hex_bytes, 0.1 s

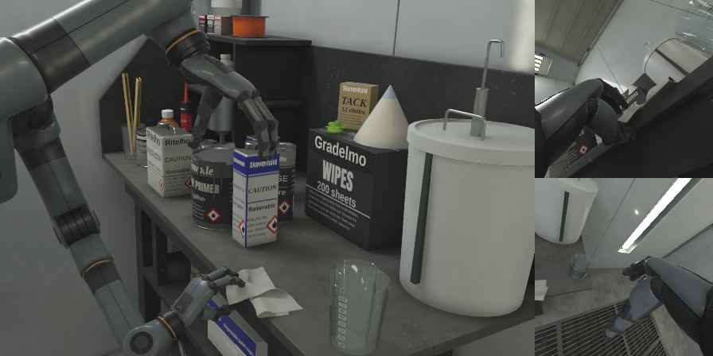R -47 197 795, 0 100 0, 96 0 -27, 96, tips 17 -13 122, 29 106 123, 6 107 125, -18 107 121. L -53 595 1055, 72 25 64, -19 97 -16, 38, tips 17 -19 124, 26 -73 125, 6 -73 125, -13 -40 67. Camera 598, 1 30 95, 100 -3 0

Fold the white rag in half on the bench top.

8008008008008008000008008008008008008008008008008008008007FC79D80C74D7E87EDAEC8007F2800800800800800816800800800800
